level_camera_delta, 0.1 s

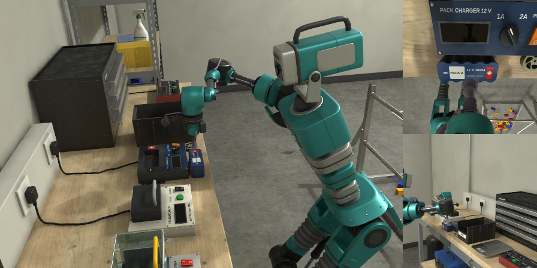R -56 631 1132, 0 100 0, -34 0 94, 40. Camera 720, -2 46 89, 100 5 0

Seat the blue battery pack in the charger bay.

R500500498499500500500
